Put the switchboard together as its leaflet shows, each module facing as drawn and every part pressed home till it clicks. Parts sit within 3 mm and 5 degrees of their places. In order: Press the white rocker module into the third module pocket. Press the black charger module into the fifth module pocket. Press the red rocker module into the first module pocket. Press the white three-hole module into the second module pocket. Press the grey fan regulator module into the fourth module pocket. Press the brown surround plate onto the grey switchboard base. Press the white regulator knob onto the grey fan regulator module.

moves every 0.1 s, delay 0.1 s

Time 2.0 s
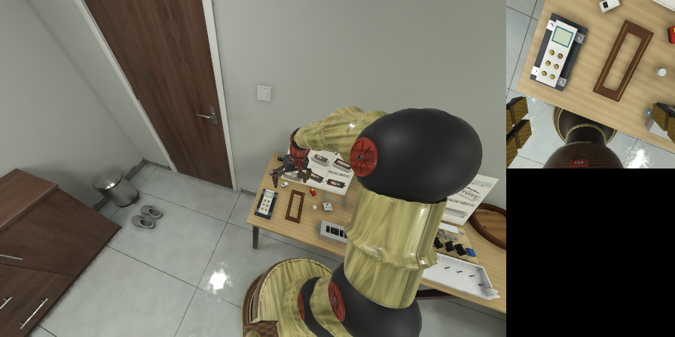C551 R547669366498600500599502512132e550537280

B533543500
B530539500
B526533500
B521527500
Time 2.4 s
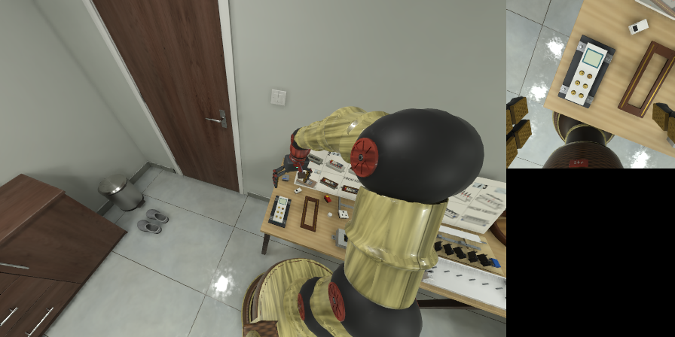C551 R547669366498600500599502512132e548537282

B516521500
B511515500
B506508500
hold
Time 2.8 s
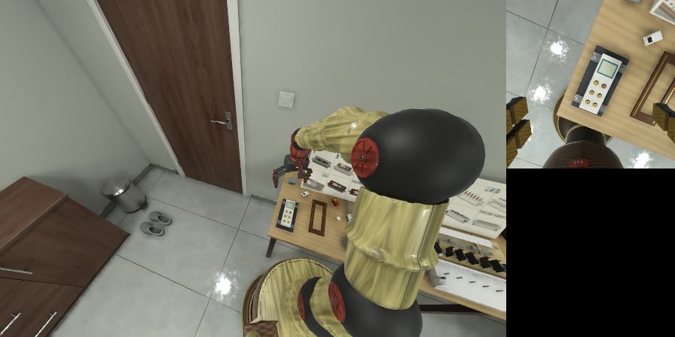C551 R547669365498600500599502512132e548537281

hold
hold
hold
hold
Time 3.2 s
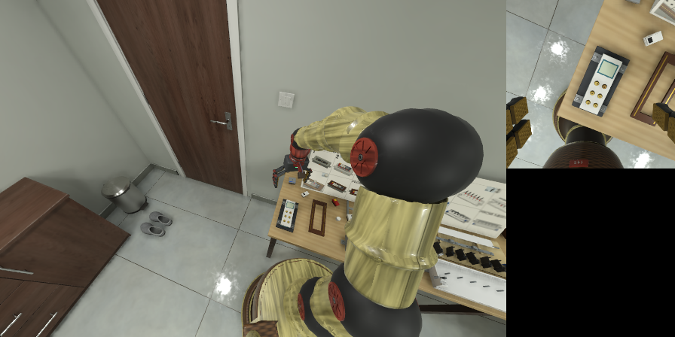C551 R546669366498600500599502512132e547537283

R506506502500497500460
R514513505500494500460
R523522511500493500460
R529529517500494500500
